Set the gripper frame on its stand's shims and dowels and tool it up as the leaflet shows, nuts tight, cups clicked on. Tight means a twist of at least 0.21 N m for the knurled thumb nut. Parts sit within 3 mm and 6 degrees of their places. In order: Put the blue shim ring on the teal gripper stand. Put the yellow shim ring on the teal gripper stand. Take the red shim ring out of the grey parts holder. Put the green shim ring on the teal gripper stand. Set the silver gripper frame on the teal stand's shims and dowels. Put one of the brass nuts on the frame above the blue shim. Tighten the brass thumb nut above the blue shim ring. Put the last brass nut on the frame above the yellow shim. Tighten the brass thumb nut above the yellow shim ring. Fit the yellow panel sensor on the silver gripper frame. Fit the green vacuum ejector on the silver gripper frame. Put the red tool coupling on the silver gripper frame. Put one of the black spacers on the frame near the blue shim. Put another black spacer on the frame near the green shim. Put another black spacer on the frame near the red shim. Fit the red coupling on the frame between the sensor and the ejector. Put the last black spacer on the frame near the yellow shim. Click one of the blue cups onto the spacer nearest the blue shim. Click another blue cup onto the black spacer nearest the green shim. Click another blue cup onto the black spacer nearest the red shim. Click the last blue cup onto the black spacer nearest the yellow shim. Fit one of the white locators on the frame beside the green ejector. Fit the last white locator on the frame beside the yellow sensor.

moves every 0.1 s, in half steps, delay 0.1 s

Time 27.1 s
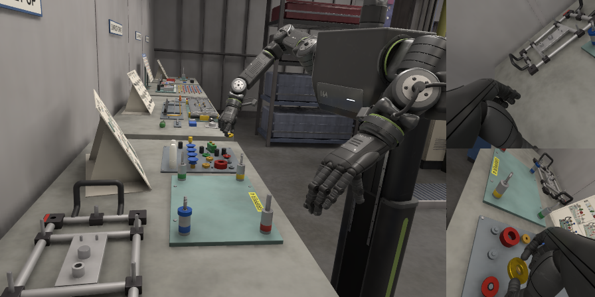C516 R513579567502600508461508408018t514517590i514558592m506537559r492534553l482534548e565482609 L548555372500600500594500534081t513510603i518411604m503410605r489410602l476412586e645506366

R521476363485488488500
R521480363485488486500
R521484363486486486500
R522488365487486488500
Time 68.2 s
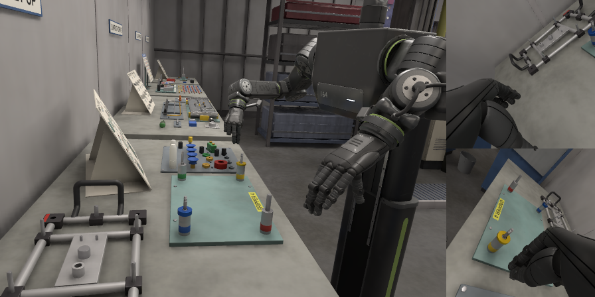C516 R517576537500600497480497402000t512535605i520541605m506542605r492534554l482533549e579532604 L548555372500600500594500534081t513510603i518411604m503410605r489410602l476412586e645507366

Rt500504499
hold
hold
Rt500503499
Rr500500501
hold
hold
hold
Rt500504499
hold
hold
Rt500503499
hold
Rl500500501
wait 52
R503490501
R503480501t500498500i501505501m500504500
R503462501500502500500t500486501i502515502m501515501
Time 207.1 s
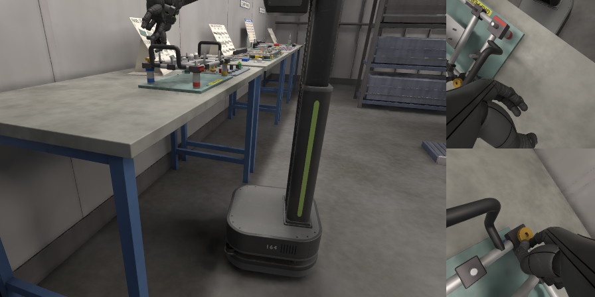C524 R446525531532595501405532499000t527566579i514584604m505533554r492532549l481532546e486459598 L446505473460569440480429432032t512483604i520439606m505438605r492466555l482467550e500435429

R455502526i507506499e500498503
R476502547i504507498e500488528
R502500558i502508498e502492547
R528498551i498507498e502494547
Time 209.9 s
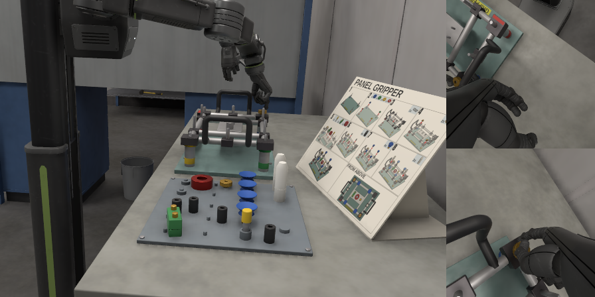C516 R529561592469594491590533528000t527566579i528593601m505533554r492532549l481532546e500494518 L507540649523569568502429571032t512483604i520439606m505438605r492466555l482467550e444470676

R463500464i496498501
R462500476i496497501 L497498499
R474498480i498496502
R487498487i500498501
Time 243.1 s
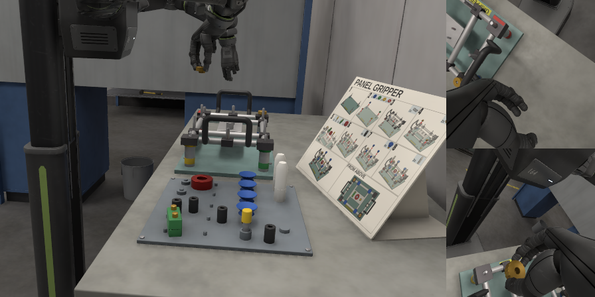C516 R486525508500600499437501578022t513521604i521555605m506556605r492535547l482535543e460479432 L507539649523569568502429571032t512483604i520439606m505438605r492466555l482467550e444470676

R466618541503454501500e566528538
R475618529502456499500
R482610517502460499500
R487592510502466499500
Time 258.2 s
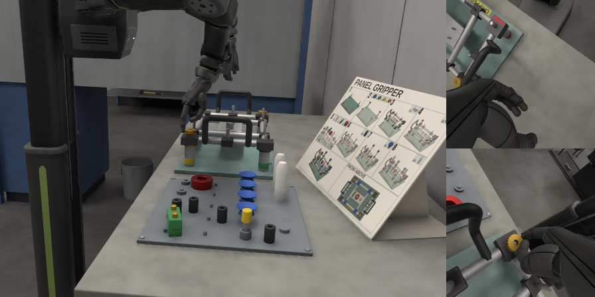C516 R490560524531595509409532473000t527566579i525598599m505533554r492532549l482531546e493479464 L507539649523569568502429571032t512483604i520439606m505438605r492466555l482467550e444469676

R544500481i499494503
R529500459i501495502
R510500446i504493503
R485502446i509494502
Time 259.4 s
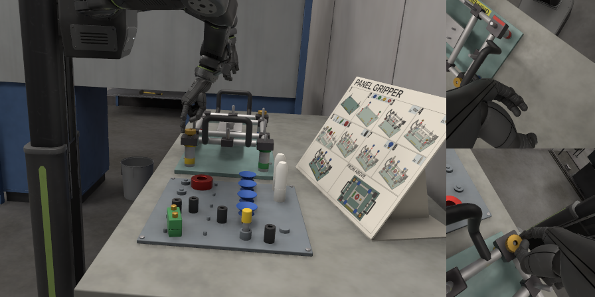C516 R489561524531595509409532473000t527566579i529599598m505533554r492532549l482531546e493479465 L507539649523569568502429571032t512483604i520439606m505438605r492466555l482467550e444469676

R526500517i497494503
Ri498493503
Ri498492503
R497498499i499496502
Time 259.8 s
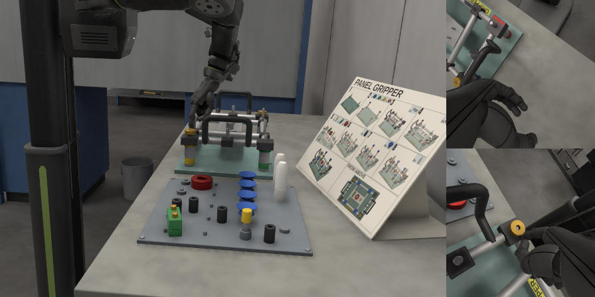C516 R494561527531595509409532473000t527566579i525596600m505533554r492532549l482531546e494479467 L507540649523569568502429571032t512483604i520439606m505438605r492466555l482467550e444469676

Ri500498501
R497498499
hold
R497498495
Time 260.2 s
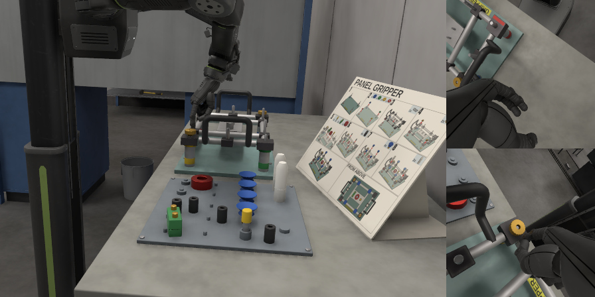C516 R494561527531595509409532473000t527566579i524592602m505533554r492532549l482531546e494479467 L507539649523569568502429571032t512483604i520439606m505438605r492466555l482467550e444469676

R495498487
R506498475
R519498466
R519500454
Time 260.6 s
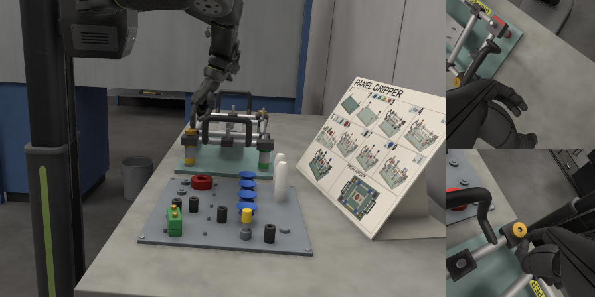C516 R494560525531595510409532473000t527566579i521592602m505533554r492532549l482531546e494479465 L507540649523569568502429571032t512483604i520439606m505438605r492466555l482467550e444469676

R505500446
R480500451i503504499
R458500464i504506498
R448500491i503506498
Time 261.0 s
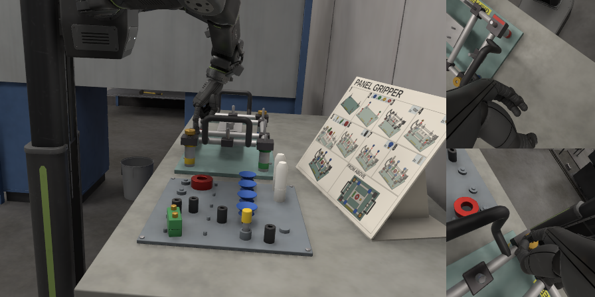C516 R495560518531595510409533473000t527566579i523586604m505533554r492532549l482531546e490478459 L508540649523569568503429571032t512483604i520439606m505438605r492466555l482467550e444469676

R451500515i502509497e509498516
R470500539i500504498
R492500546
R518500543i498499500
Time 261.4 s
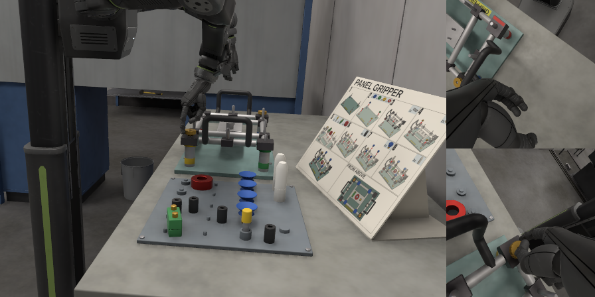C516 R488560520531594509409533473000t527566579i526595601m505533554r492532549l482531546e490478459 L507539649523569568502429571032t512483604i520439606m505438605r492466555l482467550e444470676

R535500528
R544498504i498495502
R542498480i500494503
R528500458i501493503
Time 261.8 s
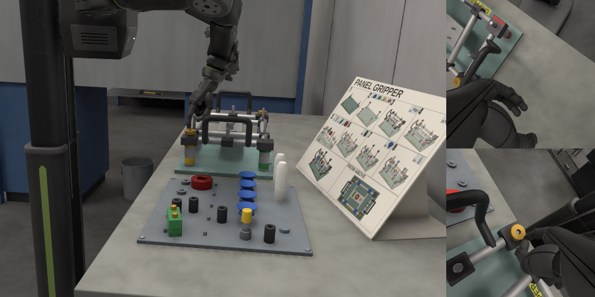C516 R493560525531595509409532474000t527566579i520597600m505533554r492532549l482531546e493479465 L507540649523569568502429571032t512483604i520439606m505438605r492466555l482467550e444470676

R510500446i506495502
R481502448i508499501
R460500463
R448500491i503502500e495494491
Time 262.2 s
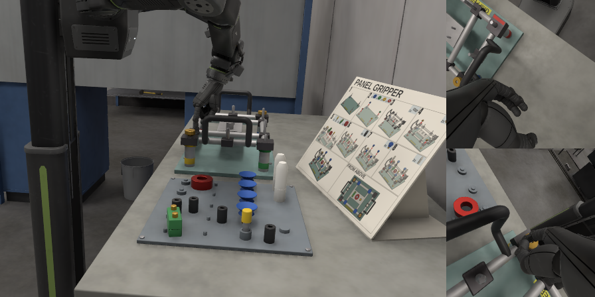C516 R495561518531595510409532473000t527566579i524587604m505533554r492532549l482531546e490479459 L508540649523569568503429571032t512483604i520439606m505438605r492466555l482467550e444470676

R452498517i501504498e509498516
R470498539i501505498
R493500548i500504498
R518500543i499500500
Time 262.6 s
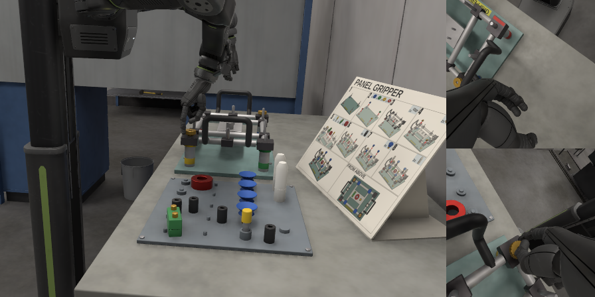C516 R488561520531595509409533473000t527566579i528594601m505533554r492532549l482531546e490478459 L507539649523569568502429571032t512483604i520439606m505438605r492466555l482467550e444470676

R535500528i499499501
R544500504i498497502
R543500479i499495502
R531500458i501492503
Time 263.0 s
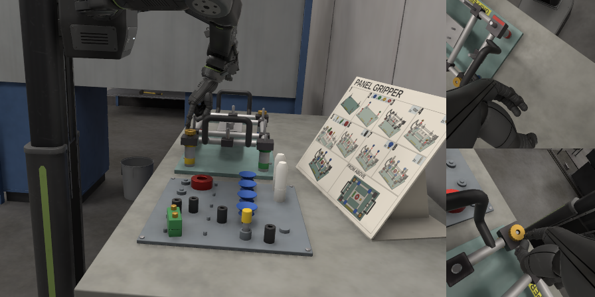C516 R493561525531595509409532474000t527566579i521601599m505533554r492532549l482531546e493479465 L507539649523569568502429571032t512483604i520439606m505438605r492466555l482467550e444470676

R511500445i505492503
R484502445i510492503
R460502456i510499500e480494470
R447500485
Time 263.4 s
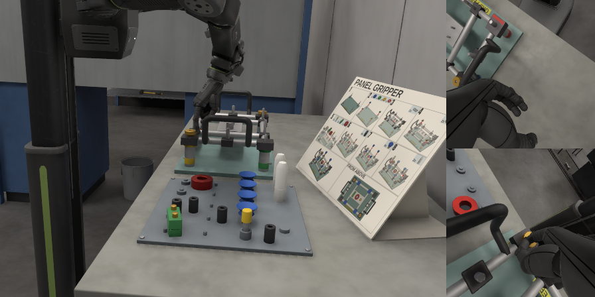C516 R495561518531595509409532474000t527566579i522583604m505533554r492532549l482531546e490479459 L508540649523569568503429571032t512483604i520439606m505438605r492466555l482467550e444470676

R448498514i504504498
R467500538i502503499
R493500551i501503499
R519500544i499502500
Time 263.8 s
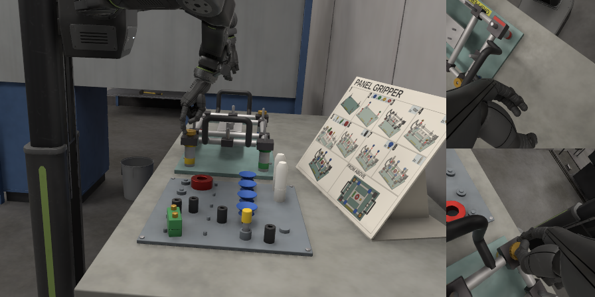C516 R488561520531595509409532473000t527566579i530591601m505533554r492532549l482531546e490479459 L507539648523569568502429571032t512483604i520439606m505438605r492466555l482467550e444469676

R539500530i497500501
R547500505i497497502
R547500482i497493504
R531500458i500491505
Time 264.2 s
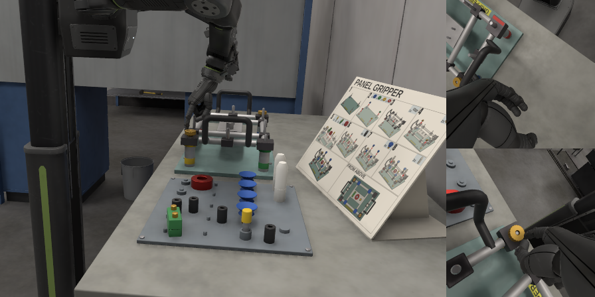C516 R494561525530595509409532474000t527566579i520601598m505533554r492532549l482531546e493480464 L507540649523569568502430571032t512483604i520439606m505438605r492466555l482467550e444469676

R511500445i504490505e477488460
R485502444i510491504
R464504454i513496501
R449502484i506504498
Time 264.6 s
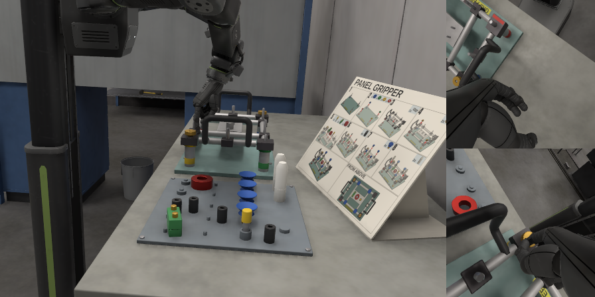C516 R494561517531595510409532474000t527566579i523583605m505533554r492532549l482531546e489478458 L508540649523569568503429571032t512483604i520439606m505438605r492466555l482467550e444468676

R449498516i504506498
R468498540i502503499
R491500552i501503499
R519500544i499502499
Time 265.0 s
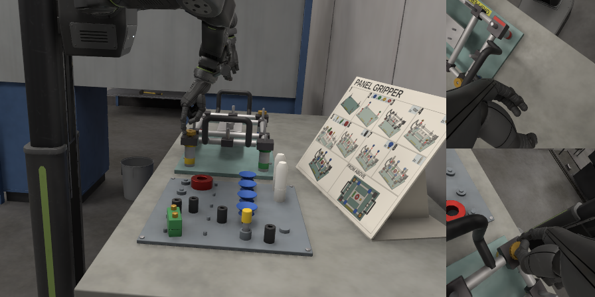C516 R488561521531595509409532473000t527566579i529593601m505533554r492532549l482531546e491479461 L507539649523569568502429571032t512483604i520439606m505438605r492466555l482467550e444469676

R537500532
R536500521i498496502
R526500517i497492504
R515500510i499491504
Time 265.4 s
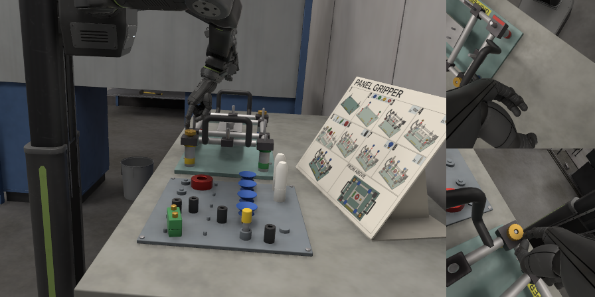C516 R492561526531595509409532473000t527566579i525596600m505533554r492532549l482531546e493480465 L507539649523569568502429571032t512483604i520439606m505438605r492466555l482467550e444469676

hold
Ri499500500
hold
hold
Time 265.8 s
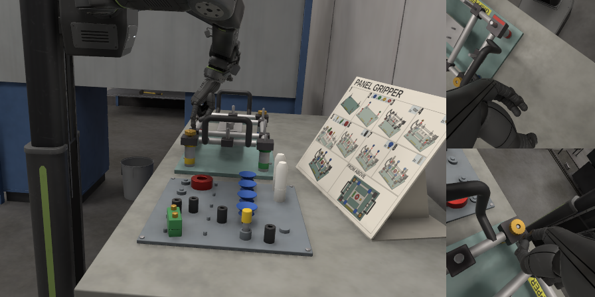C516 R494561527531595509409532473000t527566579i524591602m505533554r492532549l482531546e494480467 L507539649523569568502429571032t512483604i520439606m505438605r492466555l482467550e444469676

R497488499
R499478498e500474500
R499472498e501464506
R497474499e501464506
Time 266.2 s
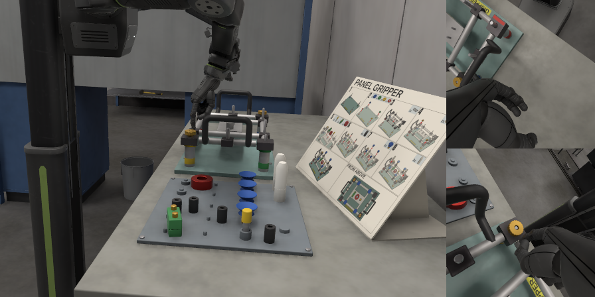C516 R494559527531595509409532473000t527566579i524592602m505533554r492532549l482531546e494479467 L507539649523569568502429571032t512483604i520439606m505438605r492466555l482467550e444469676

R497482499e500482504
hold
hold
hold
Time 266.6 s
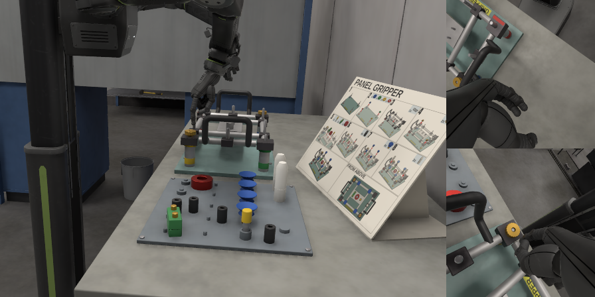C516 R494556527531595509409532473000t527566579i524592602m505533554r492532549l482531546e494474467 L507539649523569568502429571032t512483604i520439606m505438605r492466555l482467550e444469676

hold
Rt500494507i498500500
Rt498477520i495499501m500501502r500500501
Rt492448527i492498502m500502505r500500503l500501501
Rt488438519i492497502m501501506r500502505l501500501
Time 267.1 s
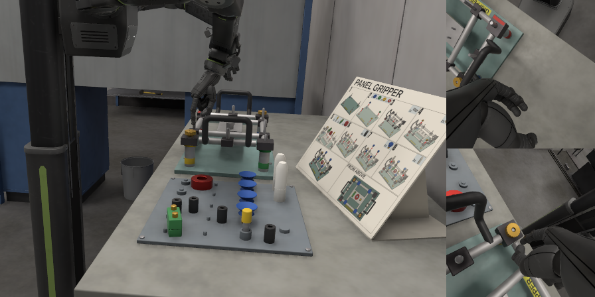C516 R494556527531595509409532473000t527554592i521592603m505534555r492532549l482531546e494474467 L507539649523569568502429571032t512483604i520439606m505438605r492466555l482467550e444469676

Rt487445506i493497501m501501505l501501503
Rt491466497m500502504r500501503
Rl500501502
Ri500501500r500500501
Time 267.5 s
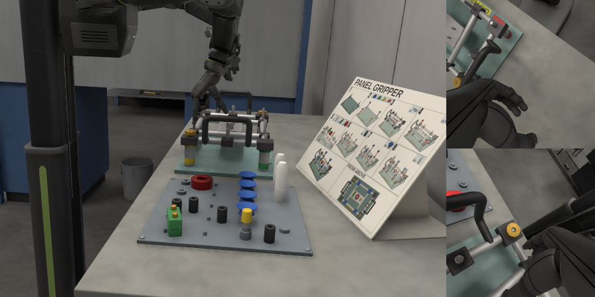C516 R494556527531595509409532473056t513493604i513588604m505536561r492533554l482532549e494474467 L507539649523569568502429571032t512483604i520439606m505438605r492466555l482467550e444469676

R496498498t500504501i500497501l500501501
R495490496499498503500t500511501i500492501e500490504
R490482492498498508500t500515501i500489501e499480503
R481478479495496515500t500512500i500488500e496472498
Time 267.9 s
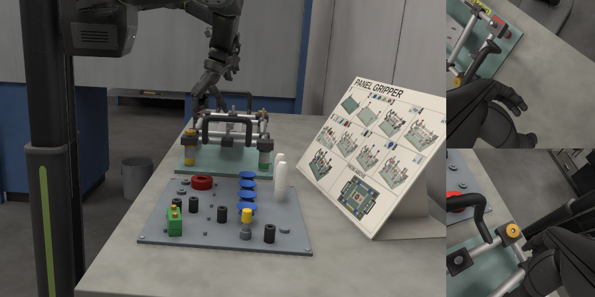C516 R493555527530595509409531473049t513497605i513582605m505537562r492533555l482533550e494474467 L507539649523569568502429571032t512483604i520439606m505438605r492466555l482467550e444469676

R468480465493494520500t500510500i500489500e491478489
R454494453491492528500t500510500i500488500e491490484
R447510445489492532500t500511499i500489500m500500499l500500499e494494490
R453526451488492530500t500501500i500499500m501500500l500499500e502506499
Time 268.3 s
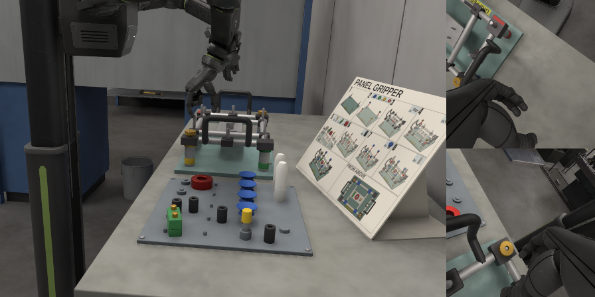C516 R486553520515599505407516467026t513513605i513566605m505537562r492533555l482533550e493470465 L507539649523569568502429571032t512483604i520439606m505438605r492466555l482467550e444469676

R466534462490492527500t500499500i500498500e507516508
R480532477492494518500t501513498i502483497m500500499r500501499l500500499
R488526488494496513500t500501500i500498500m499500500r500500501l501500500
R495514496497498506500r500500501
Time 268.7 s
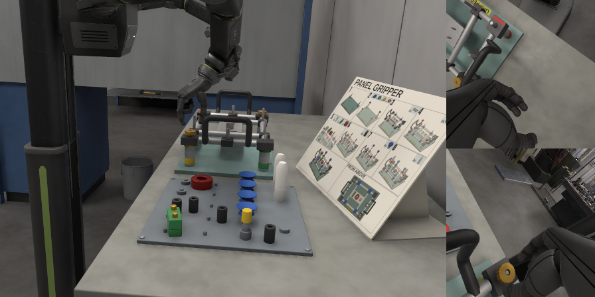C516 R482558515502600501407502464016t513518604i514557605m505537562r492534555l482533549e493472466 L507539649523569568502429571032t512483604i520439606m505438605r492466555l482467550e444469676

R496506498m500500501
hold
Rt500499500
hold
R499502498
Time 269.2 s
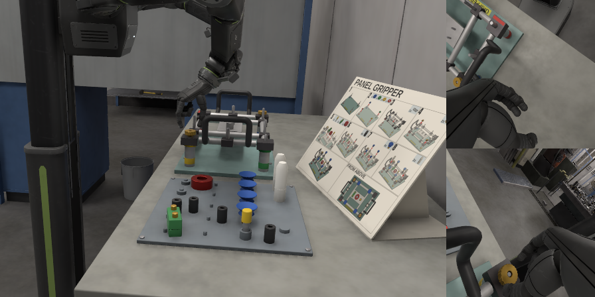C516 R481560515500600500407500463024t513514605i513564605m505537562r492534556l483532550e494474467 L507539649523569568502429571032t512483604i520439606m505438605r492466555l482467550e444469676

R499510498
R498518497
R498524497
R498526497
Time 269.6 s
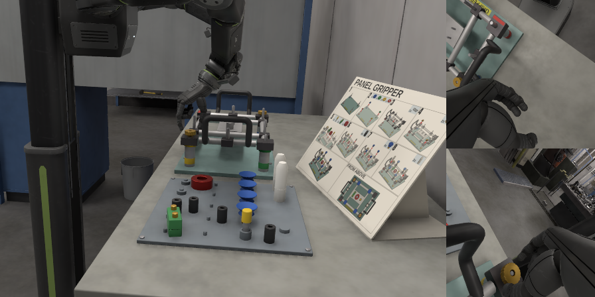C516 R481562514500600500407500463024t513514605i513564605m505537562r492534556l483532550e494475467 L507539649523569568502429571032t512483604i520439606m505438605r492466555l482467550e444469676

hold
R499508498
hold
Rt500503500i500497500
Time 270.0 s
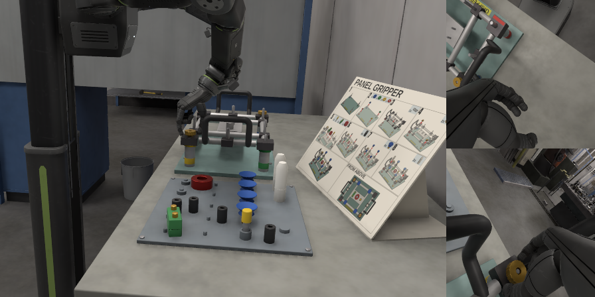C516 R481565514500600500407500463024t513514605i513564605m505537562r492534556l483532550e495477468 L507539649523569568502429571032t512483604i520439606m505438605r492466555l482467550e444469676

Rt500506500i500495500
Ri500495500
Rt500505500i500495500
Rt500504500i500495500
Rt500499500i500495500
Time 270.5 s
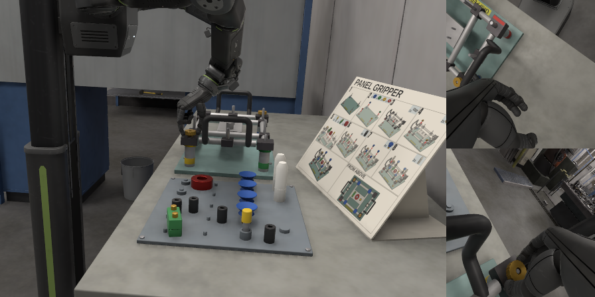C516 R481565514500600500407500463016t513519605i513559606m505537562r492534556l483532550e495477468 L507539649523569568502429571032t512483604i520439606m505438605r492466555l482467550e444469676

Rt501514496i502486496m500500499r500500499l500501499
Rt502528490i504473489m500500497r500500497l500500498
R499500498500504500500t504538482i506465481
R497500499500516500500m500500497l500500498
R497500499500532500500t505537482i505465481m500500497r500500498l501500498
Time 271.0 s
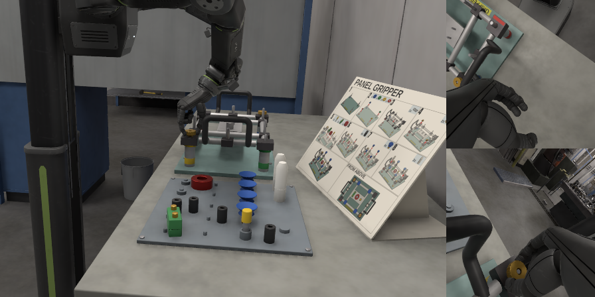C516 R481565514500600500407500464012t513522604i515556605m505537560r492534553l482533548e495477468 L507539649523569568502429571032t512483604i520439606m505438605r492466555l482467550e444469676

R496498500500548500500t506540479i506462478r500500498e483500468
R497498502500558500500m500500497r500500498l501500498
R497498502500564500500r500500498l500500498
R497498502500566500500m500500497r500500498e463520441
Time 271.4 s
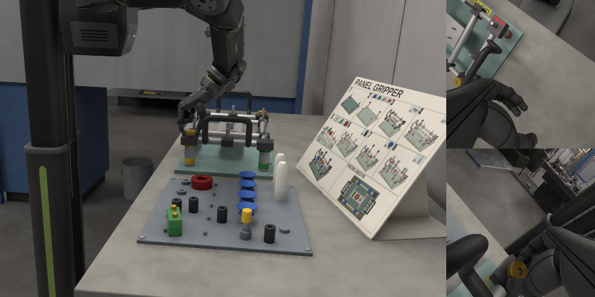C516 R481565514500600500400500491011t512522604i514556605m505537556r492533551l483533546e492477463 L507539649523569568502429571032t512483604i520439606m505438605r492466555l482467550e444468676

R497498502502562499500e460526440
R498498504502556499500m500500498r500501498l500501499e457536446
R499498503502538499500
R499498503500520500500t510540478m500501499l500501499
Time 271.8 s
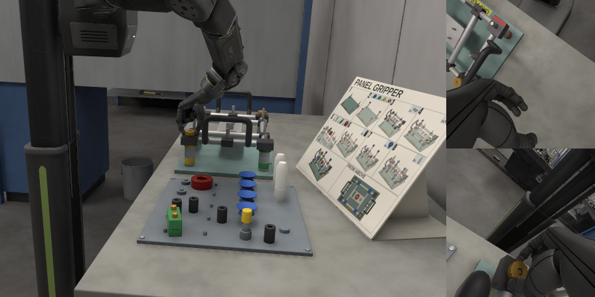C516 R481565514500600500404500527011t510522604i514556605m505537554r492534549l482533544e485481453 L507539648523569568502429571032t512483604i520439606m505438605r492466555l482467550e444469676

hold
Rm500501499r499501499l500501499
hold
R499498503502504499500
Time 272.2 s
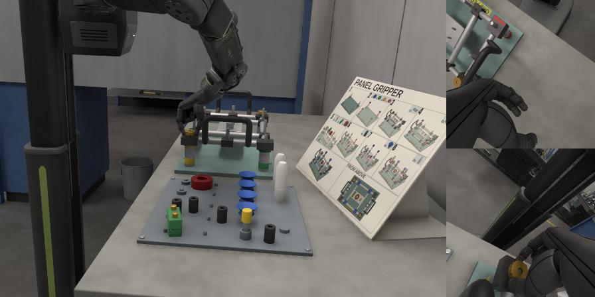C516 R481565514500600500405500531011t510523604i514556605m505538553r492535548l482534543e483483451 L507539649523569568502429571032t512483604i520439606m505438605r492466555l482467550e444468676

R500498504502514499500
R500498504500528500500t511539478r500501499
R500498504500542500500
R500498504500550500500
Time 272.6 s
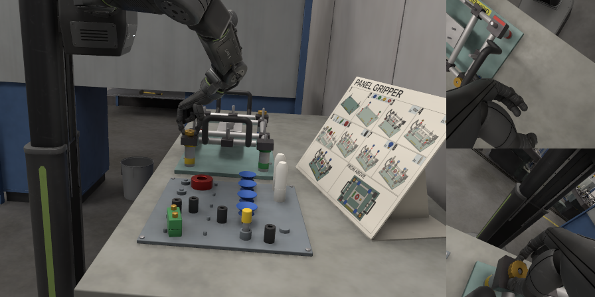C516 R481565514500600500408500540011t510523604i515556605m505538552r491535547l482535543e482483449 L507539648523569568502429571032t512483604i520439606m505438605r492466555l482467550e444468676

R500498504502552499500
R500498504502546499500t511539479e461516465
R502498503502532499500
R502498503499518498500
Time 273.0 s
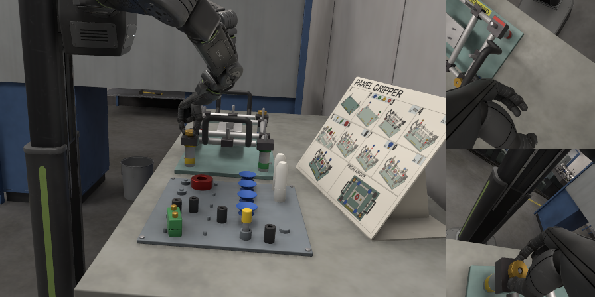C516 R481565514499600500424499565011t510523604i515557605m505538552r491536547l482535543e475485442 L507539648523569568502429571032t512483604i520439606m505438605r492466555l482467550e444468676

Rt512539478i506462477
hold
hold
R502498503502512499500
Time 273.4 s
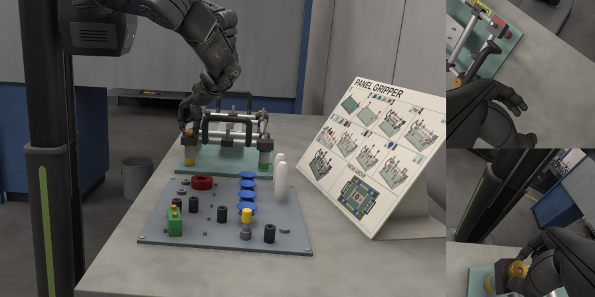C516 R481565514500600500426500567011t511523604i515556605m505538552r491536547l482535543e474485442 L507539649523569568502429571032t512483604i520439606m505438605r492466555l482467550e444468676

R502498503502524499500
R504498502502534499500t513539478i507462478
R504498502499536498500
R504498502499528498500
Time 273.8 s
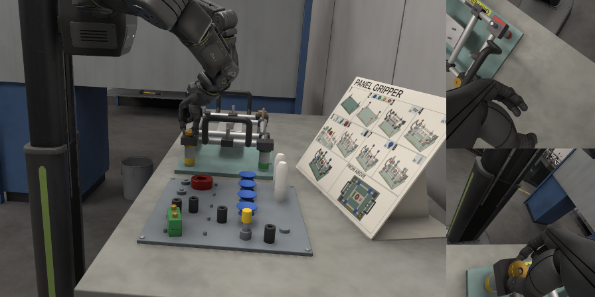C516 R480565514499600500435500576010t515525604i514556605m505538552r491536547l482535543e472486440 L507539648523569568502429571032t512483604i520439606m505438605r492466555l482467550e444468676

R510498506501516497500t496526484i507464478
Rt494499503i507469480
R519498493t493495506i506472481
Ri506473482
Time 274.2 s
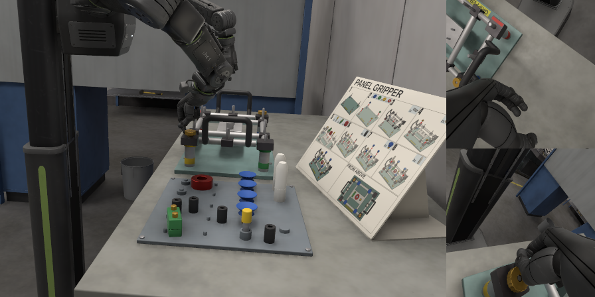C516 R479565515499600500442500581000t523556589i514547603m505538552r491536547l482535543e470486439 L506539649523569568502430571032t512483604i520439606m505438605r492466555l482467550e444468676

Rt494497504i506472482
hold
R503502498500500500500
Rt494498502
Rt494499501i506472480
